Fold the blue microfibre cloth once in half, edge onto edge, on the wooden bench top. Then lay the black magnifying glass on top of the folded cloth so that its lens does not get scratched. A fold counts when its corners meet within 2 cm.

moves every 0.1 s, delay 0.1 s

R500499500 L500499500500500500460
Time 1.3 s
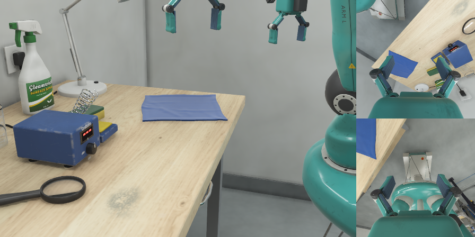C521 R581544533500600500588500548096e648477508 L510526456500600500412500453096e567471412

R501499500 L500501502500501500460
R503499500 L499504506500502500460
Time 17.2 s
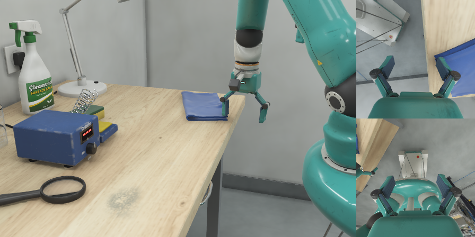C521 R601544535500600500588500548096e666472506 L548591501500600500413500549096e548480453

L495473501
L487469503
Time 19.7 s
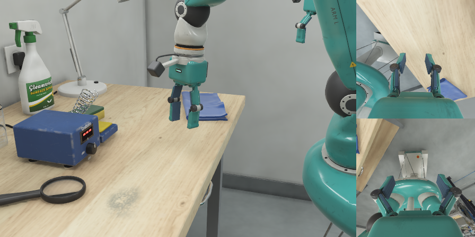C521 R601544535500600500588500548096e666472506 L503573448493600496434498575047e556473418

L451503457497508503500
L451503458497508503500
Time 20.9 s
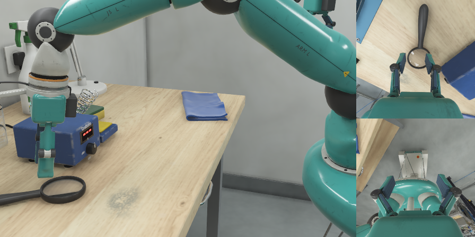C521 R601544535500600500588500548096e666472506 L440577403485599494461500592047e519504414

L491500500
L497499500
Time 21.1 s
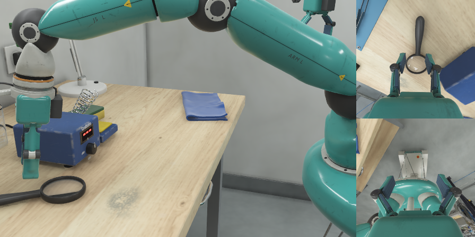C521 R601544535500600500588500548096e666472506 L436577402485599493461501592047e516509414

hold
hold
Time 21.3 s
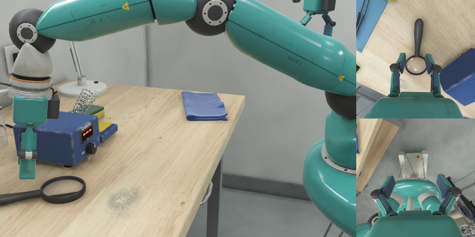C521 R601544535500600500588500548096e666472506 L435577402484599493461501592047e515510414

hold
hold
L499504500
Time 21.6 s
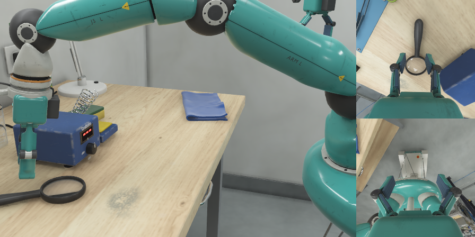C521 R601544535500600500588500548096e666472506 L435577402484598493461500592047e515510414

L497509501
L495516502
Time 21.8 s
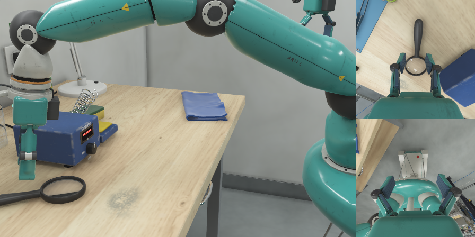C521 R601544535500600500588500548096e666472506 L435578403484598493461500592047e515510414

L494520502500501500500
L494520501
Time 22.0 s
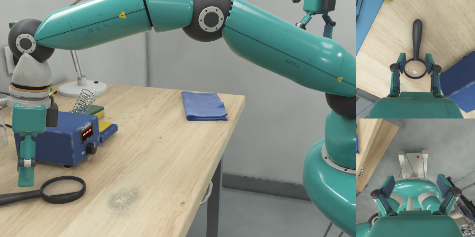C521 R601544535500600500588500548096e666472506 L433582403484599493462500592047e514513415

L496517499
L498514499
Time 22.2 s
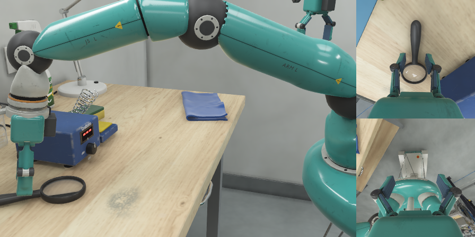C521 R601544535500600500588500548096e666472506 L432587403484599493462501593047e512516415

L498510499
L499505499
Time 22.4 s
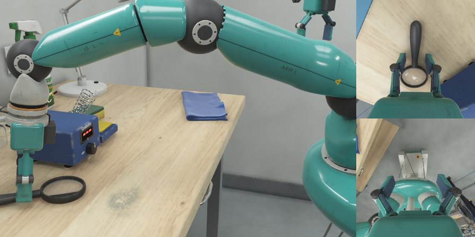C521 R601544535500600500588500548096e666472506 L432590403484599493462501593047e511518415

hold
hold
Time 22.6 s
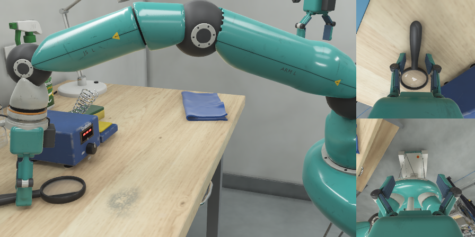C521 R601544535500600500588500548096e666472506 L432591403484599493462501593047e511519414

hold
hold
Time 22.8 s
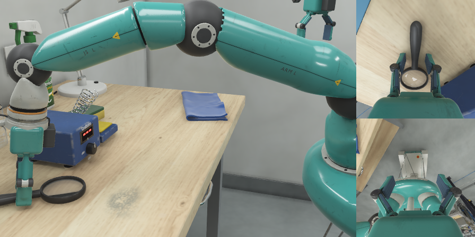C521 R601544535500600500588500548096e666472506 L432591403484599493462501593047e511519414

L500499500500500500460
L500499500500500500460
L500499500501500500460
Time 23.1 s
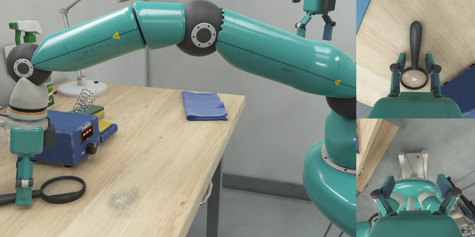C521 R601544535500600500588500548096e666472506 L432591403484599493462501593047e511519414

L500499500501500500460
L501499499500500500464
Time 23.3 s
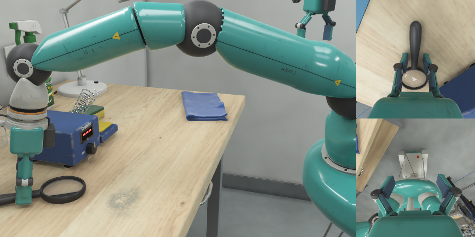C521 R601544535500600500588500548096e666472506 L432591403484599494462500593029e511519414

hold
L500499500
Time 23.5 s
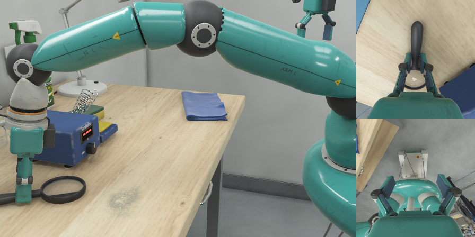C521 R601544535500600500588500548096e666472506 L432591403484599493462500593020e511519414

hold
L500498500
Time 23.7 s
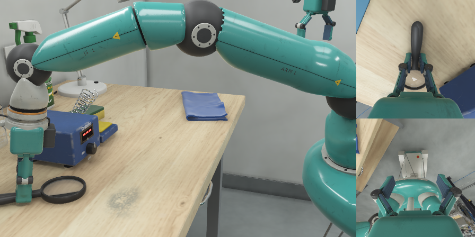C521 R601544535500600500588500548096e666472506 L432591403484599493462500593019e511519414

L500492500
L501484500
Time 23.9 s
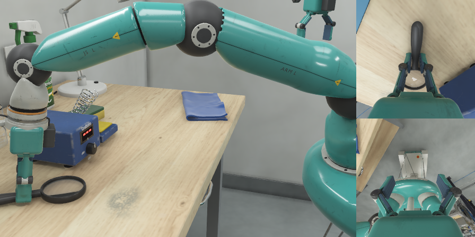C521 R601544535500600500588500548096e666472506 L432590403484599493462500593019e511519414

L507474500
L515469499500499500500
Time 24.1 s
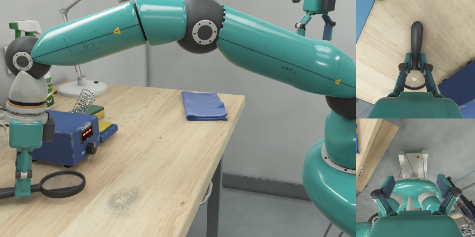C521 R601544535500600500588500548096e666472506 L432587403484599493462500593020e511518414

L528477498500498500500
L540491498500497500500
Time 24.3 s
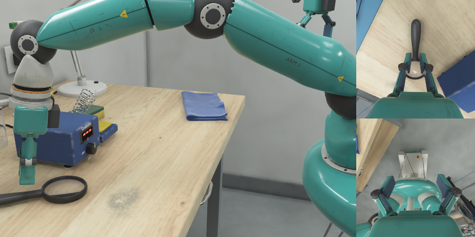C521 R601544535500600500588500548096e666472506 L436580403484598493461500592020e514511414

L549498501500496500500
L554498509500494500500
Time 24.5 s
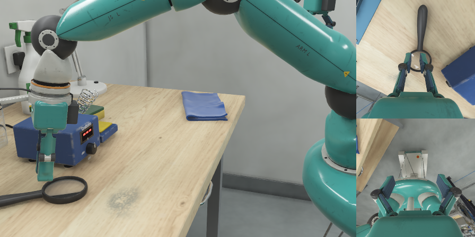C521 R601544535500600500588500548096e666472506 L445579403484598493459500591020e521501413

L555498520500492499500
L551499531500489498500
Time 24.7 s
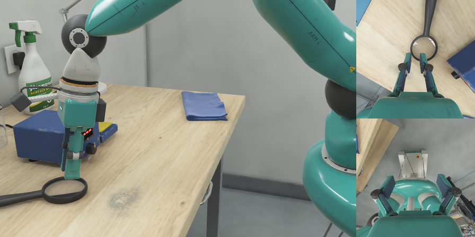C521 R601544535500600500588500548096e666472506 L457579405483598492454500589020e529492414

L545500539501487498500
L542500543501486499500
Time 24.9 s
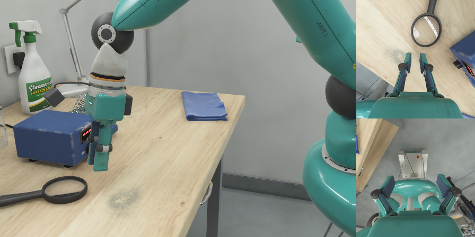C521 R601544535500600500588500548096e666472506 L467579413485598490447500585019e536485415

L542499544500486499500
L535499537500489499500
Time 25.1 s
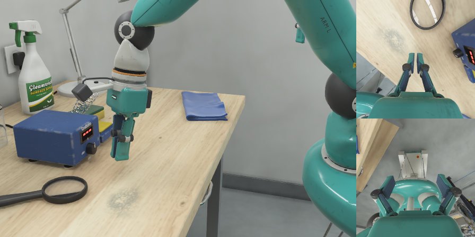C521 R601544535500600500588500548096e666472506 L476579422485598489438500579000e541481417

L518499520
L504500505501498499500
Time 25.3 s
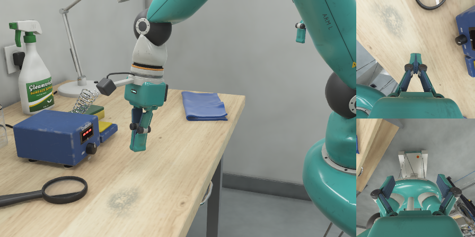C521 R601544535500600500588500548096e666472506 L483579430486598488433500574000e545478419

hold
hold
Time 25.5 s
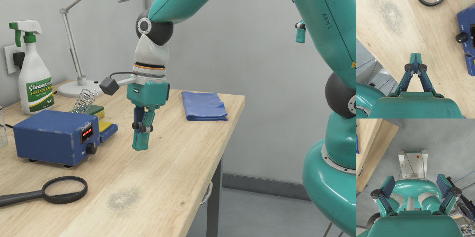C521 R601544535500600500588500548096e666472506 L483579430487598488432500574000e545478419

L500499499500500500540
L499498495500502500540
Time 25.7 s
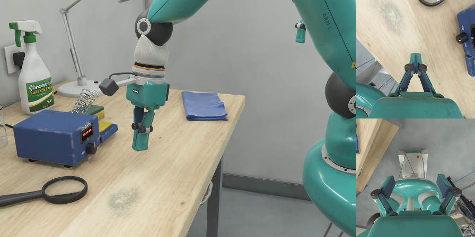C521 R601544535500600500588500548096e666472506 L483579430487598488432500574000e545478419

L498498488500505500540
L493497479500510500540
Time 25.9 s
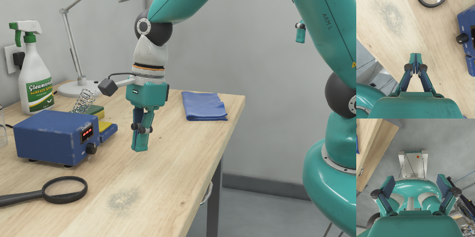C521 R601544535500600500588500548096e666472506 L482579428487598489434500575003e545478419

L487496471500514500539
L471496470500513500500
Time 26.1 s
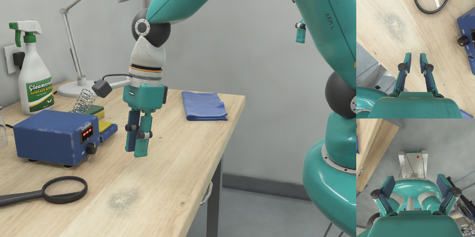C521 R601544535500600500588500548096e666472506 L481578423486598490441500581028e546478418

L456497472500511500500
L448498475499510500500
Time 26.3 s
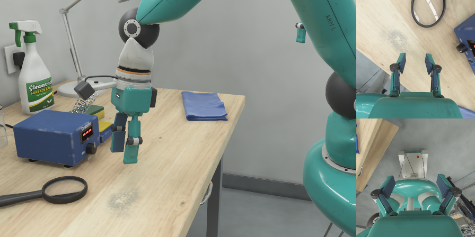C521 R601544535500600500588500548096e666472506 L473578417485598491448499586048e543480417

L447497477499509500500
L447497480500507500500
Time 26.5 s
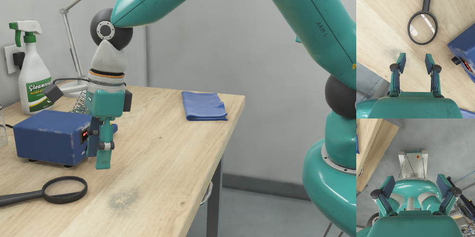C521 R601544535500600500588500548096e666472506 L462578411485599492455500589048e536485416

L447498483500506501500
L452499488
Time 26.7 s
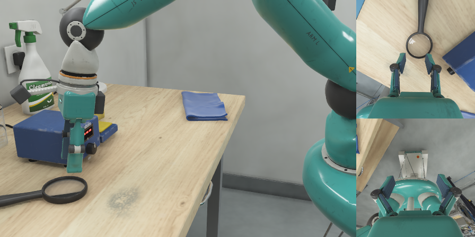C521 R601544535500600500588500548096e666472506 L451577407485599493459500591048e529492415

L461498492499502501500
L473498496
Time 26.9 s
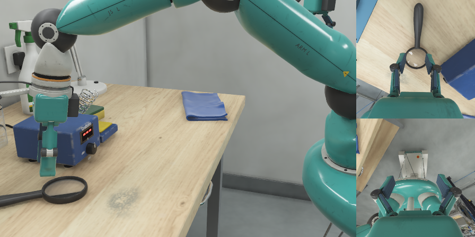C521 R601544535500600500588500548096e666472506 L441577405485599494461500592048e521501414

L484498498
L492499499500500501500
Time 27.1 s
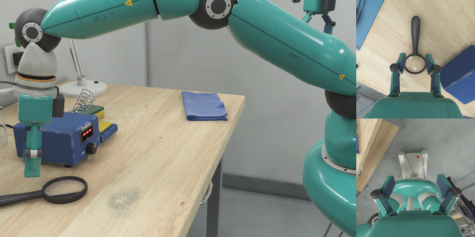C521 R601544535500600500588500548096e666472506 L436577404484599493462500592048e516508415

hold
hold
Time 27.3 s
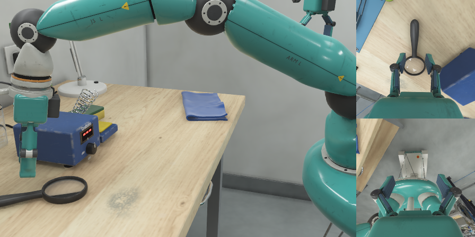C521 R601544535500600500588500548096e666472506 L435577404484598493462500592048e515510415

hold
hold
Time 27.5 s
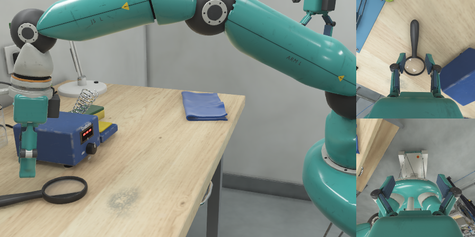C521 R601544535500600500588500548096e666472506 L435577404484598493462500592048e515510415

L499503499
L497508498
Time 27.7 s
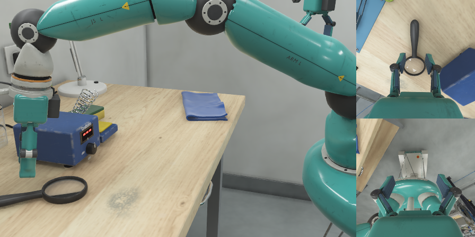C521 R601544535500600500588500548096e666472506 L435577404484598493462500592048e515510415

L495516496500499500500
L495521495500498500500
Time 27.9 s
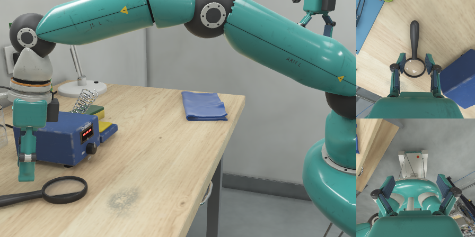C521 R601544535500600500588500548096e666472506 L434580403484598493462500592048e514511415

L495520496
L496517497
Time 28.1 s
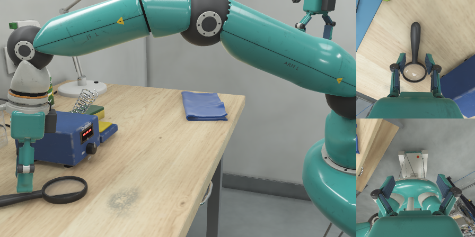C521 R601544535500600500588500548096e666472506 L433585402484598493460500592048e513514414

L498514499
L499510499
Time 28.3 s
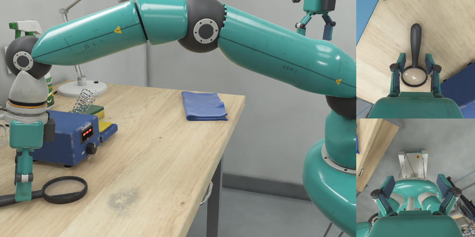C521 R601544535500600500588500548096e666472506 L432588402484598493460500592048e512517414

L499505499
hold
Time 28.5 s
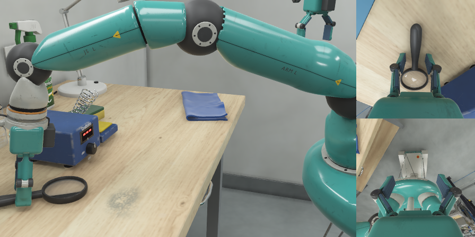C521 R601544535500600500588500548096e666472506 L432591402484598493460500592048e511518414

hold
hold
hold
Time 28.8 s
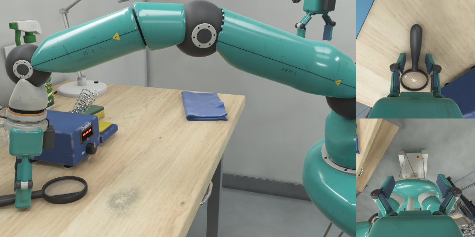C521 R601544535500600500588500548096e666472506 L432591402484598493460500592048e511519414

hold
L500498501
hold
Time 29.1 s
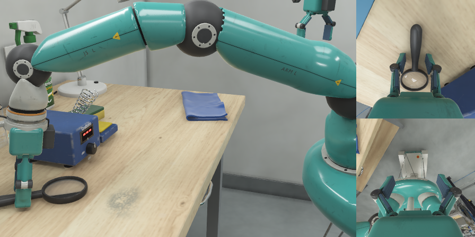C521 R601544535500600500588500548096e666472506 L431591402484598493460500592048e511519414

hold
hold
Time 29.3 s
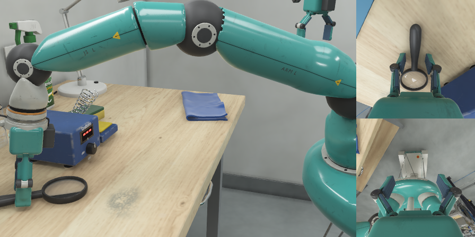C521 R601544535500600500588500548096e666472506 L431590402484598493460500592048e511519414

L501501499
L501502499
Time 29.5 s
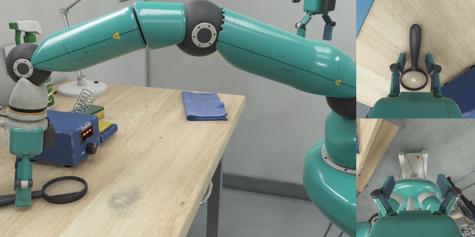C521 R601544535500600500588500548096e666472506 L431591402484598493460500592048e511519414

hold
hold
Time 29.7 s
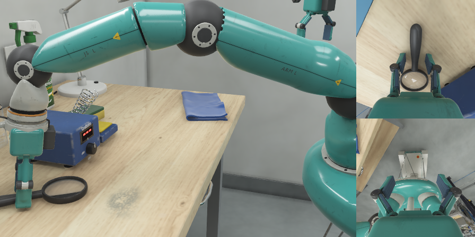C521 R601544535500600500588500548096e666472506 L432591402484598493460500592048e511519414

hold
L500499500500500500460
L500499500500500500460
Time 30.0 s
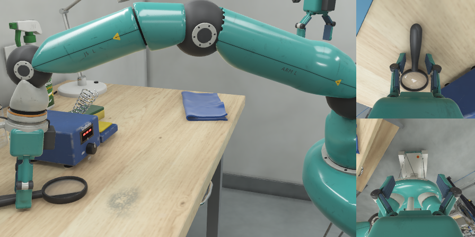C521 R601544535500600500588500548096e666472506 L432591402484598493460500592048e511519414

L500499500500500500460
L500499500500500500460
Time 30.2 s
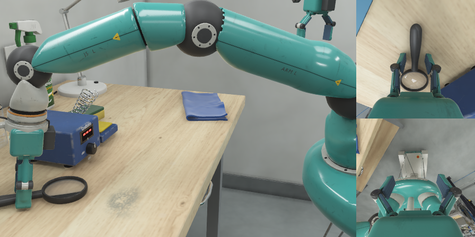C521 R601544535500600500588500548096e666472506 L432591402484598493460500592042e511519414

L500499500500500500463
hold
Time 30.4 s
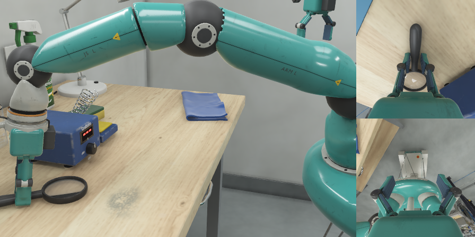C521 R601544535500600500588500548096e666472506 L432591402484598493460500592021e511519414

hold
hold
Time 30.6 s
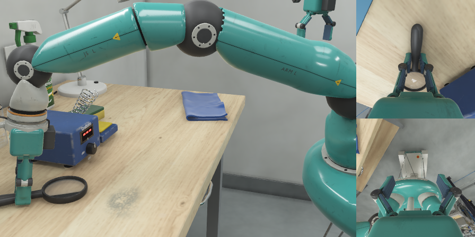C521 R601544535500600500588500548096e666472506 L432591402484598493460500592020e511519414

L501497499
L501494499
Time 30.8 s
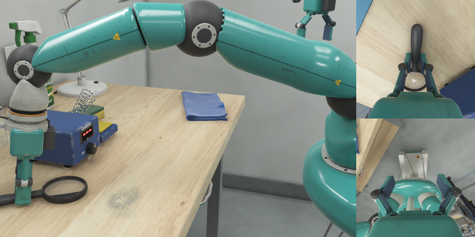C521 R601544535500600500588500548096e666472506 L432591402484598493460500592020e511519414

L500490500
L500486500
